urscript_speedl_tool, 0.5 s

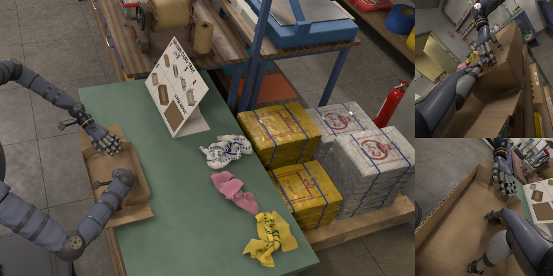R -206 1415 1049, 0 100 3, -30 -3 95, 96, tips 16 -12 122, 21 106 124, 4 107 125, -12 107 122, -28 105 102. L -300 1426 1243, 34 89 -29, -68 45 58, 28, tips 55 -104 74, 27 -140 101, 4 -154 102, -18 -145 98, -41 -125 81. Base. Camera 2270, 8 72 69, 99 -11 0

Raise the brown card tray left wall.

speedl(in_tool([0.000, 0.000, 0.000, 0.00, 0.00, 0.00]), a=5) # right
rq_move(0) # right
set_thumb([0.000, 0.000, 0.000]) # right
set_index([0.000, 0.000, 0.000]) # right
set_middle([0.002, 0.000, -0.001]) # right
set_ring([0.000, 0.000, 0.000]) # right
set_little([0.000, 0.000, 0.000]) # right
speedl(in_tool([0.000, 0.000, 0.000, 0.00, 0.00, 0.00]), a=5) # left
rq_move(178) # left
set_thumb([0.002, 0.001, 0.001]) # left
set_index([0.000, 0.000, 0.000]) # left
set_middle([0.000, 0.000, 0.000]) # left
set_ring([0.000, 0.000, 0.000]) # left
set_little([0.000, 0.000, 0.000]) # left
set_base([0.000, 0.000, 0.000])
